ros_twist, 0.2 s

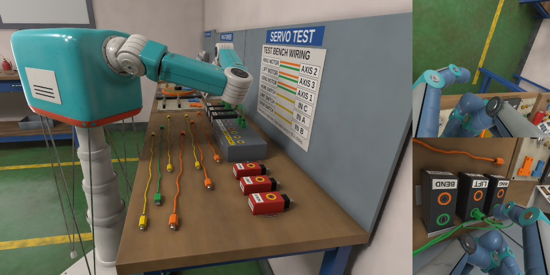R 512 -288 1037, 47 43 -77, 85 1 52, 0, tips 0 26 79, 26 0 123, 0 26 124, 15 0 93. L 432 347 1073, 25 54 -80, -39 81 43, 0, tips 0 -26 78, 25 0 123, 0 -25 124, 15 0 92. Base. Camera -492 -868 1256, 78 49 -39, 54 -84 0

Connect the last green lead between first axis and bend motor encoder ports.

right_twist: {linear: {x: -0.119, y: 0.017, z: -0.002}, angular: {x: -0.57, y: 0.17, z: 0.32}}
right_gripper: {position: 0.000}
right_thumb: {thumb_x: 0.000, thumb_y: 0.000, thumb_z: 0.000}
right_index: {index_x: 0.000, index_y: 0.000, index_z: 0.000}
right_middle: {middle_x: 0.000, middle_y: 0.000, middle_z: 0.000}
right_ring: {ring_x: 0.000, ring_y: 0.000, ring_z: 0.000}
left_twist: {linear: {x: -0.095, y: -0.030, z: -0.060}, angular: {x: 0.06, y: -0.03, z: 0.27}}
left_gripper: {position: 0.000}
left_thumb: {thumb_x: 0.000, thumb_y: 0.000, thumb_z: 0.000}
left_index: {index_x: 0.000, index_y: 0.000, index_z: 0.000}
left_middle: {middle_x: 0.000, middle_y: 0.000, middle_z: 0.000}
left_ring: {ring_x: 0.000, ring_y: 0.000, ring_z: 0.000}
cmd_vel: {linear: {x: 0.000, y: 0.000}, angular: {z: 0.00}}
